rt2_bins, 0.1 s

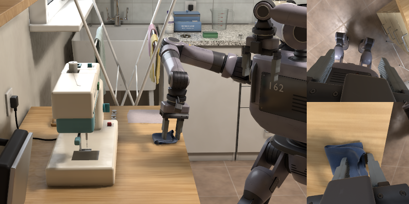R 440 -290 16, 11 -6 -99, -83 55 -12, 40. L 341 -3 278, 0 0 -100, 0 -100 0, 94. Camera 1745 822 710, -70 -64 -31, -68 74 1

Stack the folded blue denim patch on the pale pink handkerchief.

0 128 128 128 128 128 128 255 128 128 128 128 128 128 0
